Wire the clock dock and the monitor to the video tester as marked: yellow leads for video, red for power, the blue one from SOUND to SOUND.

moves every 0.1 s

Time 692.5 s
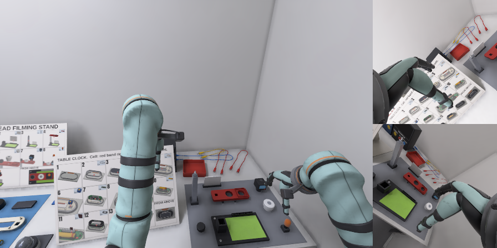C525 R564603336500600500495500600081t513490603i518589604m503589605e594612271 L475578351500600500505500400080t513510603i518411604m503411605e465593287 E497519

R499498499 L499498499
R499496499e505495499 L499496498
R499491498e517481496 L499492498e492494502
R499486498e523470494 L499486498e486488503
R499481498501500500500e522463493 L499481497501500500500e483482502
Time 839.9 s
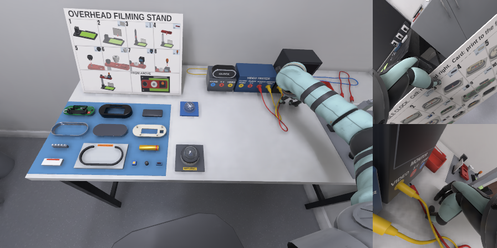C555 R609629367497599517600504491009t515524591i515554592m506537562e606578290 L356639141501600500597499524000t512462604i517453605m501453605e445568134 E486546

R485498503
R491498501
hold
hold
hold
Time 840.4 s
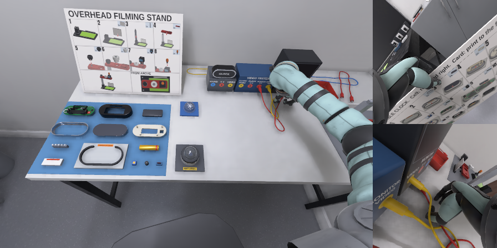C555 R604629368497599517600504491008t515525591i515554592m506537562e604579292 L356639141501600500597499524000t512462604i517453605m501453605e445568134 E486546

R498501500501500500500
R496504501
R497505501t499499500
R499504500
R500502500
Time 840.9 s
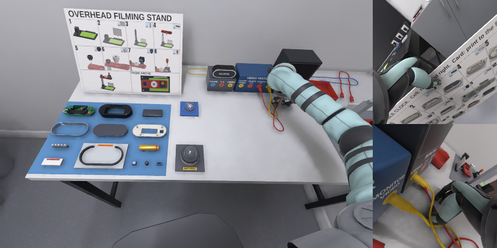C555 R603631369497598517600504491008t514524591i515554591m506537562e603580292 L356639141501600500597499524000t512462604i517453605m501453605e445568134 E486546

hold
R499501500t500499500
Ri500501501
Rt500502500i500498501
Rt500504500i500496501
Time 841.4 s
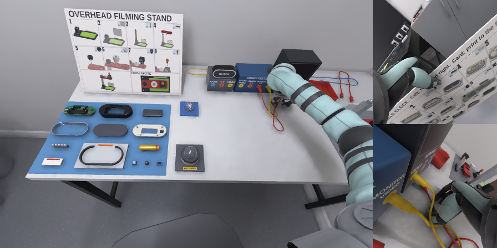C555 R603631369498598518600504491009t514524590i515554591m506537562e603581293 L356639141501600500597499524000t512462604i517453605m501453605e445568134 E486546

hold
Rt501503500i501495500
Ri501495500
Rt500502500
Rt500497500i500496501
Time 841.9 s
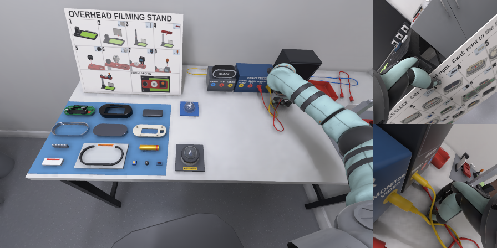C555 R603631369497598518600504492000t515529590i516547591m506537562e603581293 L356639141501600500597499524000t512462604i517453605m501453605e445568134 E486546

Ri500496500
Ri500496500
Ri500496500
hold
Ri500496500
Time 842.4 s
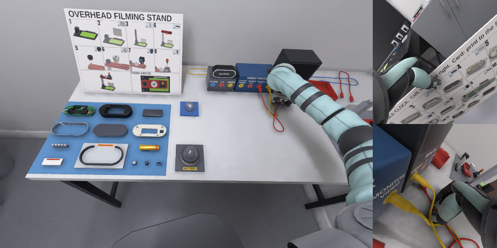C555 R603631369497598518600504491000t514526590i516542591m506537562e603581293 L356639141501600500597499524000t512462604i517453605m501453605e445568134 E486546

R500501499t500501500i500499500
Rt500503500i500498499m500500498
Rt500504500m500500497
Ri500498499 Lt504474485
Rt501503500m500500497
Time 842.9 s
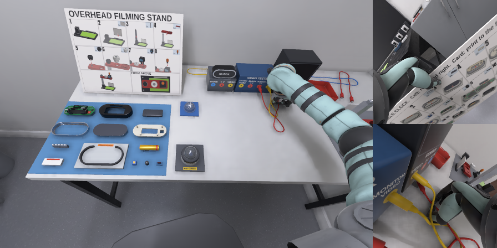C555 R603632369497598518600504491000t514528590i516541591m506537560e603581292 L356639141501600500597499524000t512462604i517453605m501453605e446568134 E486546

hold
Rt501503499i501497498m500500498
hold
hold
hold
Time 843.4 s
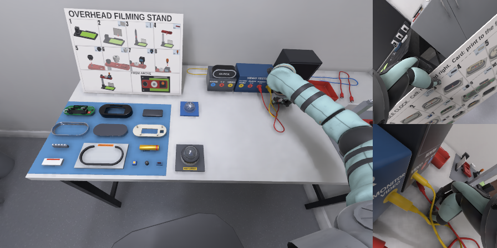C555 R603632369497598518600504491000t514528590i517541591m506537557e603581292 L356639141501600500597499524000t512462604i517452605m501453605e445568134 E486546

hold
R502497496500500499500
R505494492499499499500
R508493489499495499500
R512494485500492500500t501503500
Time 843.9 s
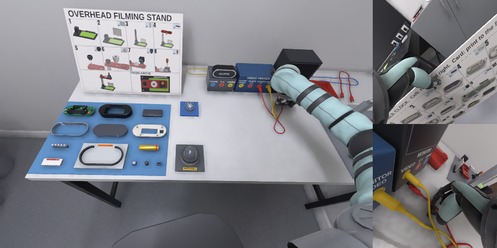C555 R605630365498599517600503496000t514528590i517541591m506537557e606579289 L356639141501600500597499524000t512462604i517452605m501453605e445568134 E486546

R515497482500489500500
R518499481500486500500
R519499480500485500500
R518498480500486500500
R516498481499487500500t501503499
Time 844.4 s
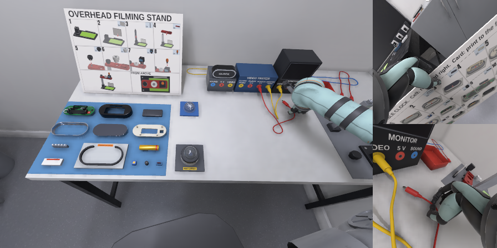C555 R615630355494599516598502522000t514529590i517541591m506537557e619572275 L356639141501600500597499524000t512462604i517452605m501453605e445568134 E486546

R514498484499488501500
R511500488500490501500
R508503491500493500500
R505502495
hold
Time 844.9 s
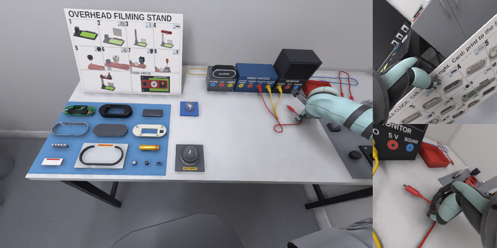C555 R619631350491599515594503535000t514529590i517541591m506537557e624565268 L356639141501600500597499524000t512462604i517452605m501453605e445568134 E486546

hold
hold
hold
Rt501502500i500498499m500500501
Rt500499500i499505500m500500503
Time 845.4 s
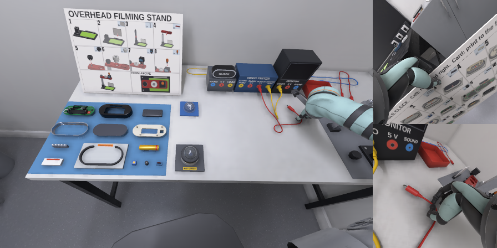C555 R619631350491599514594503535000t514529590i517541591m506537557e624565267 L356639141501600500597499524000t512462604i517452605m501453605e445568134 E486546

Rt500495501i498512501m500500505
Rt500494501i498515500
Ri498511500
Rt500497500
Rt500499499
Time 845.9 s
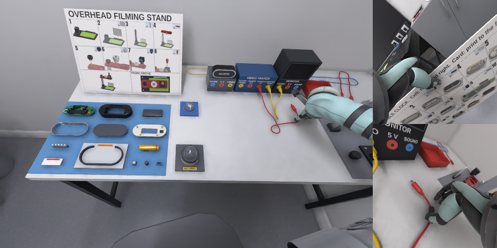C555 R619631350491599514594503535011t514523591i515556591m506537562e624565267 L356639141501600500597499524000t512462604i517452605m501453605e445568134 E486546

hold
R499494501500499500500
R498485503
R495478508500497499500
R491474516500494498500
